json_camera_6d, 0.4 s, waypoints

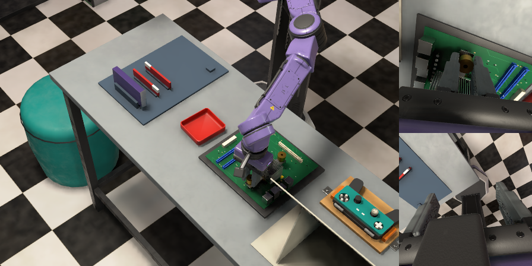R -255 -605 1807, 0 64 77, -27 -74 62, 94. L 142 125 1539, 0 64 77, -77 -49 41, 23. Base. Camera 1325, 0 -64 -76
{"right": {"position": [-0.255, -0.605, 1.807], "rotation": [-0.963, 0.207, -0.171, -0.268, -0.737, 0.620], "gripper": 0.094}, "left": {"position": [0.142, 0.125, 1.539], "rotation": [-0.634, 0.595, -0.494, -0.773, -0.485, 0.409], "gripper": 0.023}, "base": [0.000, 0.000, 0.000]}

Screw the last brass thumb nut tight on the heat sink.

{"right": {"position": [-0.255, -0.606, 1.807], "rotation": [-0.963, 0.206, -0.172, -0.268, -0.737, 0.621], "gripper": 0.094}, "left": {"position": [0.142, 0.124, 1.537], "rotation": [-0.641, 0.591, -0.490, -0.767, -0.490, 0.413], "gripper": 0.038}, "base": [0.000, 0.000, 0.000]}
